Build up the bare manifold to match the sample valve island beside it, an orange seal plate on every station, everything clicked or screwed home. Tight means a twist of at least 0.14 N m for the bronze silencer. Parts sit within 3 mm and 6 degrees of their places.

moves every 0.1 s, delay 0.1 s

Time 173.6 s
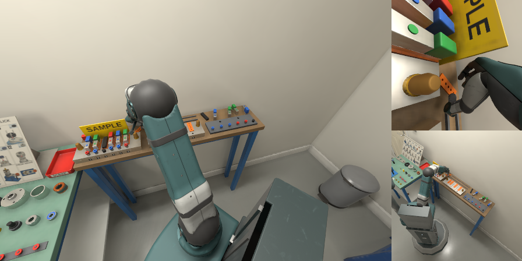C544 R418645410518593533414499550026t517518607i516575608m506543574e476545320 E447544

R500488500496506504500t500503499i501497499
R502493501491514508500t500503500i500497500
R502502501486520511500t500502499i500497499m500500499
R502506501486520510500t500501500i500499500m500500501
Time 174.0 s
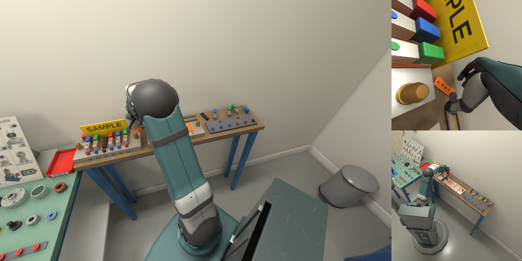C544 R419642409514596522422497562021t517521606i517572607m506543574e477545319 E447544

R501505500490516508500t500502500i501496499m500500499
R501502500495510505500t500500501i500501501m500500501
hold
hold
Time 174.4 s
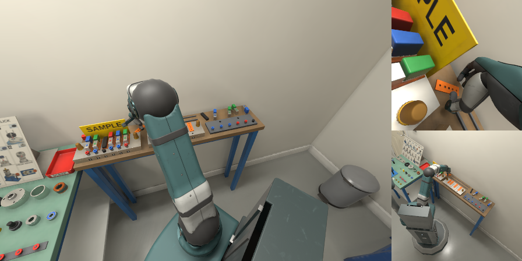C544 R419644409507599508436499577019t517523606i517570607m506543574e476546321 E447544

hold
R500507500
R500514500
R500517500
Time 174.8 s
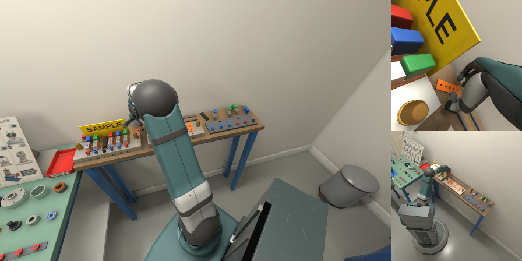C544 R419646409507599508436499577020t517522607i517571608m506543575e476546321 E447544

R500513500500500500500
R500508500
hold
hold
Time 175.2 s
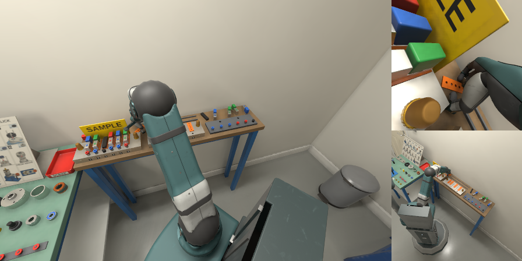C544 R419650409507599508436499577020t517522607i517571608m506543575e475548324 E447544

Rt500505500i500495500
hold
hold
Ri501495500
R500500500t501502499i501495500
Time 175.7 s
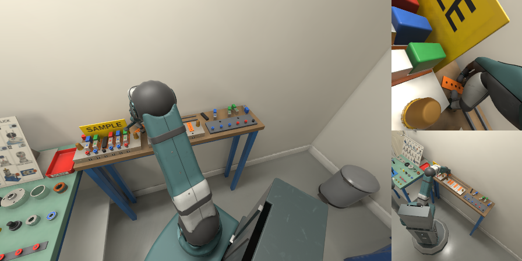C544 R419650409507599508436499577013t517527607i517566607m506543575e475548324 E447544

hold
Rt500499500i500499500
Rt500502499i500498498m500500498
Rt500503499i500497498m500500497
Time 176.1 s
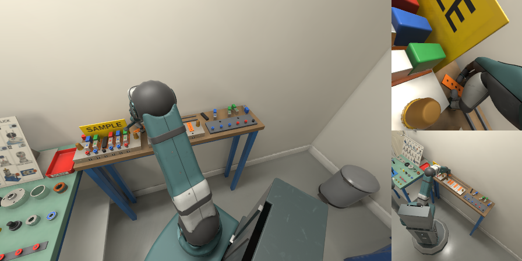C544 R419650409507599508436499577011t517527606i518563608m506543575e475548324 E447544

Rt500502499i500498499m500500497
Rt500503499i501495498m500500497
Rt500503499i501494498m500500497
Rt500504499i501493498m500500497
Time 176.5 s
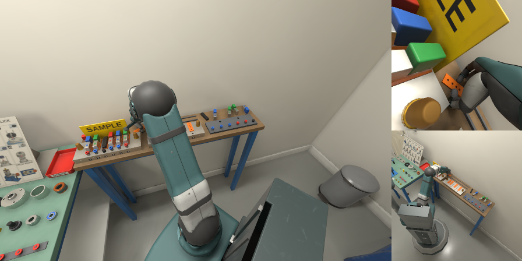C544 R419650409507599508436499577010t518529606i518564608m506543571e475548324 E447544

Ri501493497m500500497
Rt500505498i502492497m500500497
hold
R500498500t500506498i502491496m500500497
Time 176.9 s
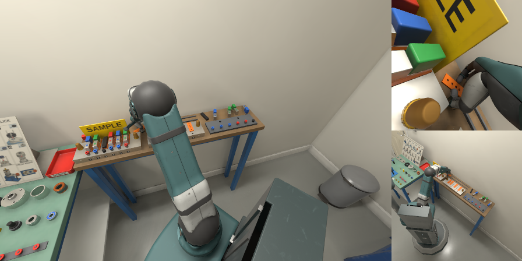C544 R419650409507599508436499577010t518529606i518564608m506544567e475548324 E447544

R500493500
R502486501500499499500
R505482502500497497500t499506497m500501498
R513487505500493492500
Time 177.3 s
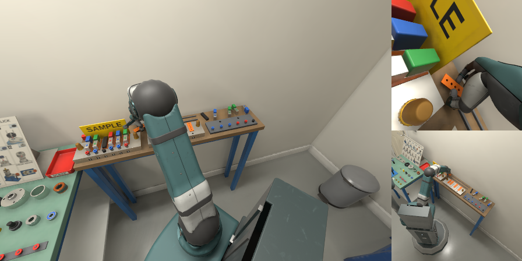C544 R419646409508599508435500576010t518529607i519563608m506544564e475547322 E447544

R522494508501489488500
R533498511501484483500
R541498514500479480500
R547498516498476478500
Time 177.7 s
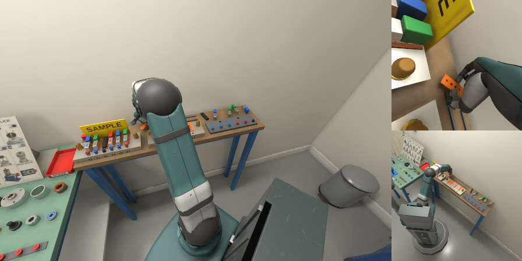C544 R430644413526596512423513563010t518529607i519563608m506545563e478546323 E447544

R551498518497473478500
R554498518496471478500
R555498517494471480500
R554498517493471482500
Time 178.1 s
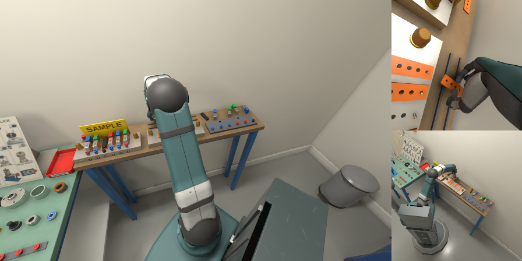C544 R452643420548585523413541529010t517529607i519563608m506545563e482548327 E447544

R553498517493472485500
R547499515493475488500
R539499512493479491500
R529499509494485494500
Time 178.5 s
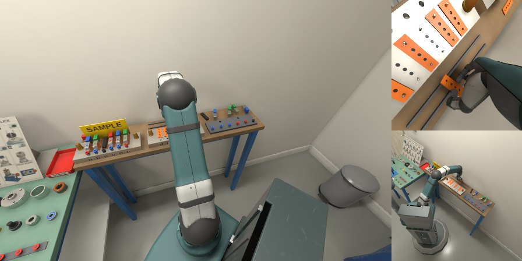C544 R472642426553577534420559491010t517529607i519563608m506545563e486551333 E447544

R520500506496490496500
R511502503498495498500
R505502502
hold
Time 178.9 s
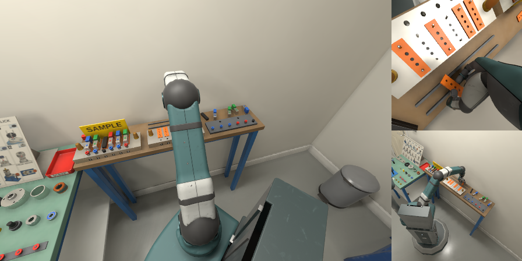C544 R479642428552577537425562477010t517529607i519563608m506545563e489553337 E447544

hold
hold
R499504499505507502500
R499508498508513504500
